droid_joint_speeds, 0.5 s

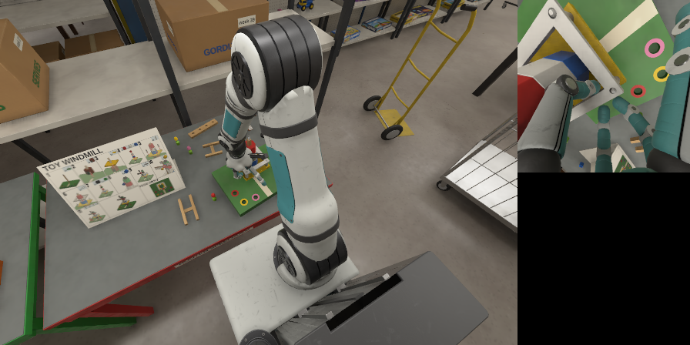R joints -2 24 129 -24 22 -72, 491 -24 137, 12 -15 -98, -8 98 -16, 27, tips 0 -22 147, 109 -36 133, 12 17 146, -12 18 147, -107 -35 134. Torso joints 734. Base. Camera 5 154 888, 49 -25 -83, -46 -89 0

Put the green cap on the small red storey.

[-0.01, -0.15, 0.04, 0.09, 0.10, -0.09, 0.83, 0.000, 0.000, 0.000, 0.002, -0.001, -0.002, 0.000, 0.000, 0.000, 0.000, 0.000, 0.000, -0.005, 0.000, -0.002, 0.000, 0.000, 0.000, 0.000]
